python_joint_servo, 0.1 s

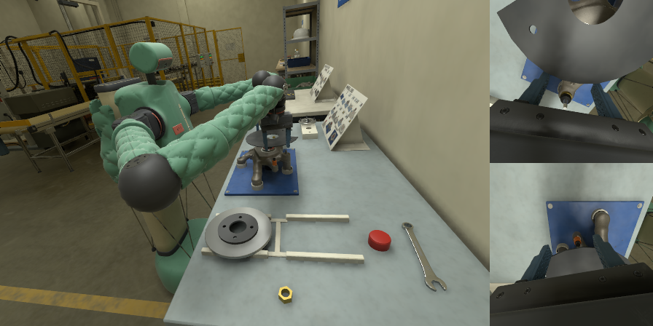R joints 94 52 -81 121 -81 98 -36, 644 -198 198, -1 2 -100, -96 -27 0, 72. L joints 93 35 -79 125 98 -97 19, 576 22 196, 2 -3 -100, -95 -31 -1, 72. Torso joints 546. Base. Camera 729 -973 535, -24 86 -45, 97 21 -12
right.servo_j([1.639, 0.915, -1.410, 2.110, -1.412, 1.712, -0.635])
right.gripper.move(0.072)
left.servo_j([1.621, 0.610, -1.379, 2.183, 1.704, -1.698, 0.327])
left.gripper.move(0.072)
torso.move(0.546)
base.move(0.000, 0.000, 0.000)

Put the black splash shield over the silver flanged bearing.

right.servo_j([1.633, 0.884, -1.402, 2.132, -1.400, 1.689, -0.576])
left.servo_j([1.614, 0.649, -1.363, 2.213, 1.712, -1.686, 0.322])
